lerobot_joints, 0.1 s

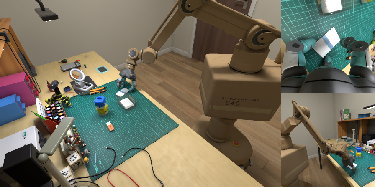R joints 93 66 143 33 76 -9, 112 -696 776, 52 -27 -81, -5 -96 29, 67, tips 0 -44 119, 38 22 120, -38 22 119. Torso joints 80. Camera 881 -394 1327, -77 -20 -60, -19 98 -7
{"j1.pos": 92.7, "j2.pos": 66.5, "j3.pos": 142.9, "j4.pos": 33.1, "j5.pos": 75.5, "j6.pos": -8.6, "grip.pos": 50, "thumb_x.pos": 0.0, "thumb_y.pos": -44.0, "thumb_z.pos": 119.5, "index_x.pos": 37.9, "index_y.pos": 21.9, "index_z.pos": 119.5, "middle_x.pos": -37.5, "middle_y.pos": 21.7, "middle_z.pos": 119.3, "t1.pos": 80.0}

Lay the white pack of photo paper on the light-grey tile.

{"j1.pos": 92.7, "j2.pos": 67.1, "j3.pos": 143.3, "j4.pos": 33.1, "j5.pos": 75.5, "j6.pos": -8.6, "grip.pos": 51, "thumb_x.pos": 0.0, "thumb_y.pos": -44.2, "thumb_z.pos": 119.5, "index_x.pos": 38.4, "index_y.pos": 21.7, "index_z.pos": 119.6, "middle_x.pos": -37.7, "middle_y.pos": 21.9, "middle_z.pos": 119.4, "t1.pos": 80.0}
